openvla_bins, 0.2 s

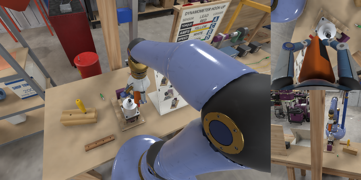R 14 34 594, 1 63 78, -39 -71 58, 40, tips 0 -25 146, 23 14 146, -28 17 146. Base. Camera 732, 0 -64 -77

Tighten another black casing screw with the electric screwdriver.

128 130 130 128 129 129 46 128 128 128 128 128 128 128 128 128 128 128 128
